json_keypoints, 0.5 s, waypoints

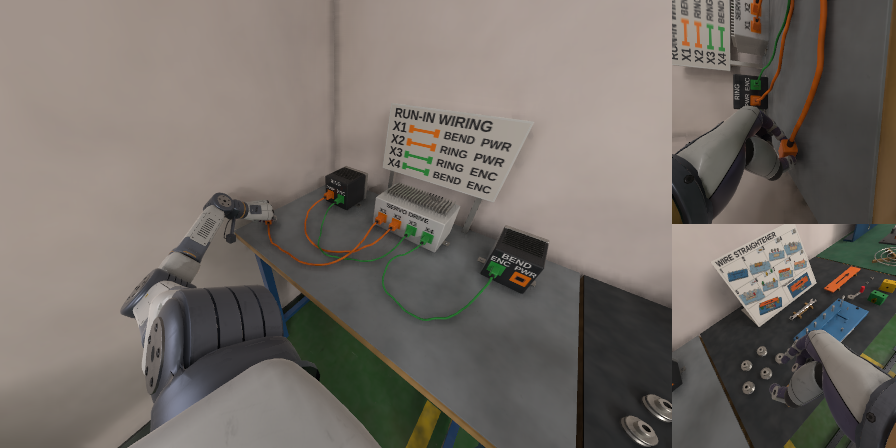R 514 -306 221, 36 60 -71, 70 -68 -21, 23, tips 15 20 124, 15 73 125, 6 43 74, -10 40 66, -22 39 60. L 303 819 21, 35 56 -75, -89 45 -8, 9, tips 15 -29 124, 16 -61 125, 6 -44 64, -10 -41 57, -22 -41 52. Base. Head 54 37. Camera 101 71 553, 46 65 -61, 81 -58 0
{"right": {"points": [470.2, -378.2, 306.8, 498.9, -291.8, 225.7, 529.0, -320.9, 216.7], "thumb": [15.3, 20.4, 124.0], "index": [15.0, 73.1, 125.4], "middle": [6.1, 43.3, 74.1], "ring": [-9.9, 40.4, 66.2], "little": [-21.6, 39.5, 59.6]}, "left": {"points": [261.1, 751.6, 111.2, 290.0, 825.4, 19.9, 315.9, 812.3, 22.2], "thumb": [14.5, -28.5, 124.1], "index": [15.6, -61.0, 124.7], "middle": [6.3, -44.3, 63.8], "ring": [-9.9, -41.4, 57.2], "little": [-21.6, -41.1, 51.6]}, "base": [0.0, 0.0, 0.000], "head": [0.949, 0.650]}

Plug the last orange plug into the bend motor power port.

{"right": {"points": [470.0, -378.4, 306.8, 498.8, -292.1, 225.7, 528.8, -321.1, 216.7], "thumb": [15.4, 20.3, 124.0], "index": [14.9, 73.1, 125.3], "middle": [6.0, 43.3, 74.2], "ring": [-9.9, 40.4, 66.3], "little": [-21.5, 39.5, 59.7]}, "left": {"points": [263.0, 737.5, 171.8, 299.4, 807.7, 81.0, 316.7, 797.9, 82.5], "thumb": [20.0, -66.3, 106.9], "index": [22.5, -27.6, 106.5], "middle": [6.3, -45.0, 62.6], "ring": [-9.9, -42.9, 55.8], "little": [-21.3, -40.9, 51.7]}, "base": [0.0, 0.1, 0.000]}
